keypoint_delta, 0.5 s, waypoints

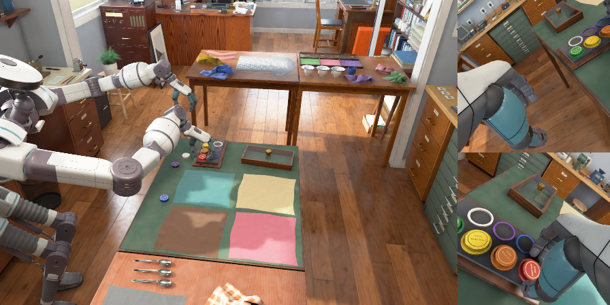R -135 999 1507, 0 100 0, 99 0 -15, 49, tips 21 24 153, 29 93 154, 6 93 154. L -259 924 1884, 0 100 1, -99 0 15, 54, tips 22 -21 154, 30 -95 155, 6 -96 154. Base. Camera 1849, 0 55 84, 100 0 0

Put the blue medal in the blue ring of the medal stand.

R501477499504500498495500500t500499500i501499500m500500500 L500500500495500501504500499t500500500i500500500m500500500
